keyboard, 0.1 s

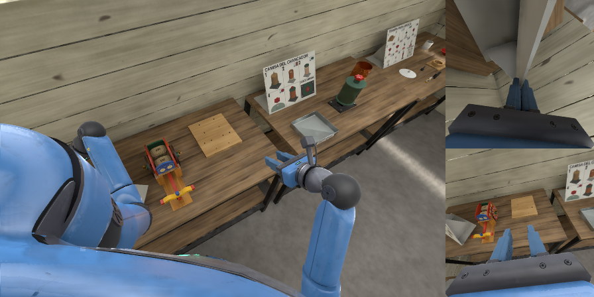R 160 526 329, -40 57 72, 87 0 49, 33. L -574 658 351, -67 69 -29, -13 -49 -86, 6. Base. Head 21 55. Camera 941, 0 82 57, 100 0 0

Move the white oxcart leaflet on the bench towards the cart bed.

L> a5 f1 w1 q6 x5
